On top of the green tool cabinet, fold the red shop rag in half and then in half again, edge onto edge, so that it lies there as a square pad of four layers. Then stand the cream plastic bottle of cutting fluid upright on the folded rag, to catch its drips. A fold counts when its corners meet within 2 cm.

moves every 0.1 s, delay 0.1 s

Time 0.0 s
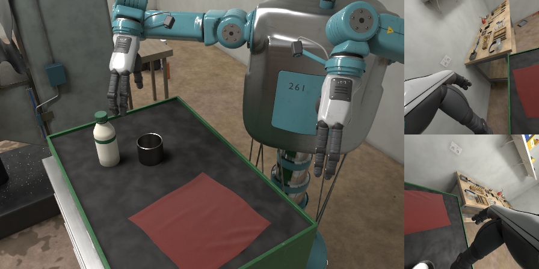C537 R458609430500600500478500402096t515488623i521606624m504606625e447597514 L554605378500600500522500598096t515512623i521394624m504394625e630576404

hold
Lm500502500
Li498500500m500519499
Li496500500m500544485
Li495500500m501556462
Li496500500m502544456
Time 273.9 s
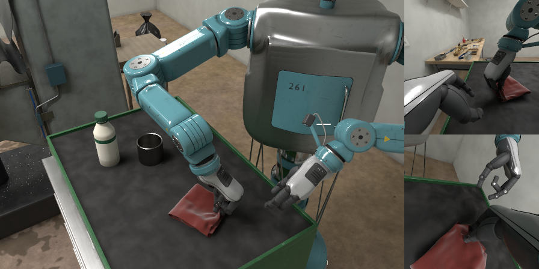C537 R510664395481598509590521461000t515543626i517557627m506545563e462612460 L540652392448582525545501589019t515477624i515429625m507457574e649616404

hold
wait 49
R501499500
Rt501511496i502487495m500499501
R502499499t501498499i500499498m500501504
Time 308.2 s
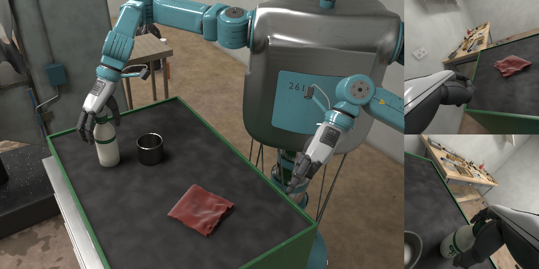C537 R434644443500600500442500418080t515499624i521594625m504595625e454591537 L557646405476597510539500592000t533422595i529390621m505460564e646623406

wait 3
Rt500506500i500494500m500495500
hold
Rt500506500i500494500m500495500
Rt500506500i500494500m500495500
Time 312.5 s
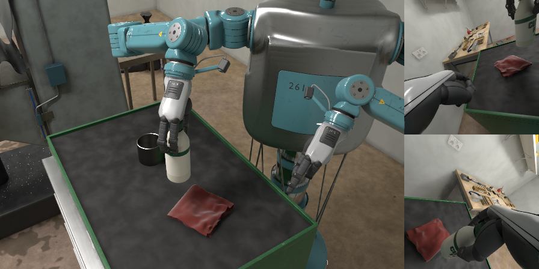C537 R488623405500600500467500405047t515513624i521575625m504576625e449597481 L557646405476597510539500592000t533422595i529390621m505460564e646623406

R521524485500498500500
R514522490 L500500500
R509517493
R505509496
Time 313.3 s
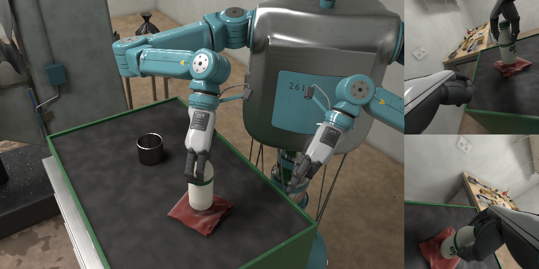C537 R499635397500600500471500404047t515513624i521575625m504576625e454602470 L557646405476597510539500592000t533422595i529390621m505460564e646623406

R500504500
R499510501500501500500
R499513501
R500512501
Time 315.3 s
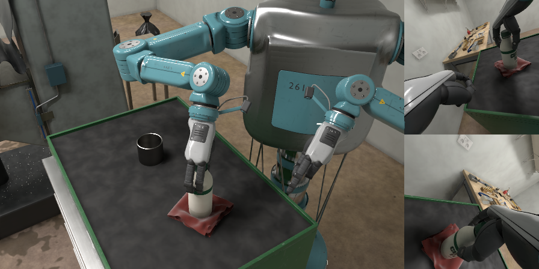C537 R499643397500600500470500405047t515513624i521575625m504576625e454606471 L557646405476597510539500592000t533422595i529390621m505460564e646623406

R500503501500499500500t500511499i499494499m500496499
R500504501t500499500i500499500m500499500
Ri500501500m500501500
Rt500499500i500502500m500502500
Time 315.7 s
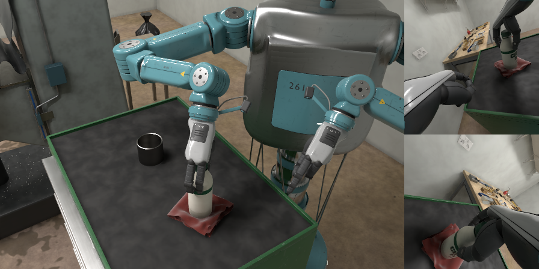C537 R499643397500600500471500404049t515512624i521576625m504576625e454606472 L557646405476597510539500592000t533422595i529390621m505460564e646623406

Rt500499500i500503500m500503500
Rt500498500i500503500m500503500
Rt500492500i500510500m500509500
Rt500491500i500512500m500511500
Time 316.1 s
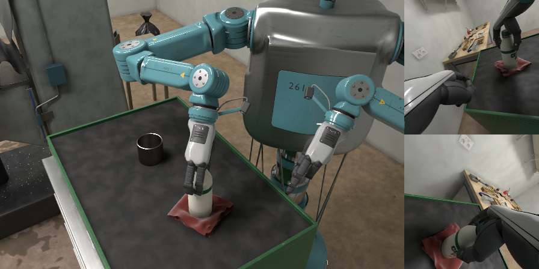C537 R499644397500600500471500404053t515510624i521578625m504579625e454606472 L557646405476597510539500592000t533422595i529390621m505460564e646623406

Rt500494500
Rt500498500
hold
hold
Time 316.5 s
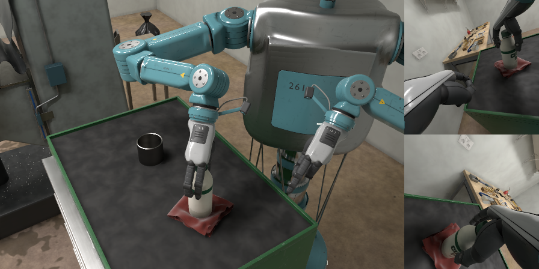C537 R499644397500600500471500404072t515503624i521590625m504590625e454606472 L557646405476597510539500592000t533422595i529390621m505460564e646623406

R500489500t500498500i500503500m500503500e500492498
R500476500t500497500
R500463500
R501456501t500499500
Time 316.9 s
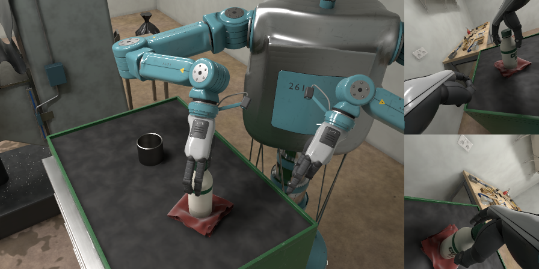C537 R499639397500600500471500404076t515501624i521592625m504592625e454603471 L557646405476597510539500592000t533422595i529390621m505460564e646623406

R501455508
R502458517
R504465528
R505472536e494483514
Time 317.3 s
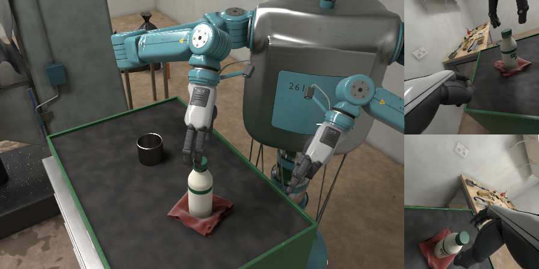C537 R500621401500600500471500404077t515500624i521593625m504593625e454596470 L557646405476597510539500592000t533422595i529390621m505460564e646623406

R504478536
R503482531
R503486524
R502490518
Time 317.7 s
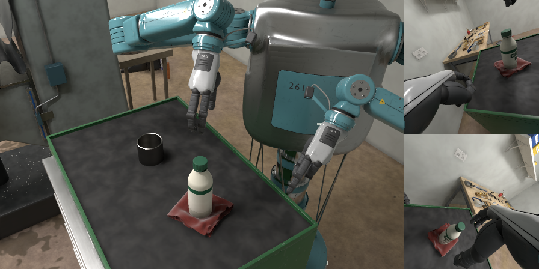C537 R501610415500600499471499404077t515500624i521593625m504593625e451590476 L557646405476597510539500592000t533422595i529390621m505460564e646623406

R501494510
hold
hold
hold
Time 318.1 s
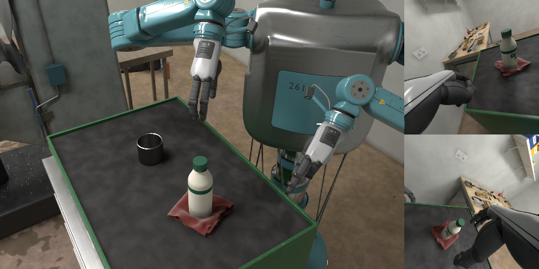C537 R502607420500600500471500404077t515500624i521593625m504593625e451589477 L557646405476597510539500592000t533422595i529390621m505460564e646623406

hold
hold
hold
hold
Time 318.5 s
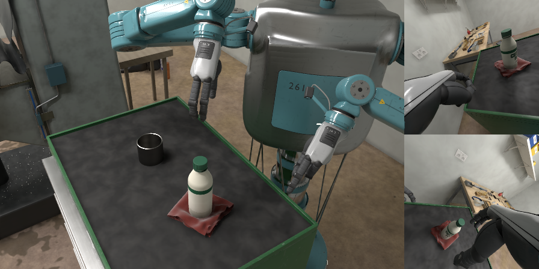C537 R502607420500600500471500404077t515500624i521593625m504593625e451589477 L557646405476597510539500592000t533422595i529390621m505460564e646623406

hold
hold
hold
hold
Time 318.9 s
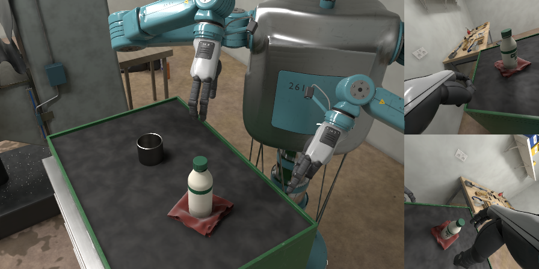C537 R502607420500600500471500404077t515500624i521593625m504593625e451589477 L557646405476597510539500592000t533422595i529390621m505460564e646623406

done
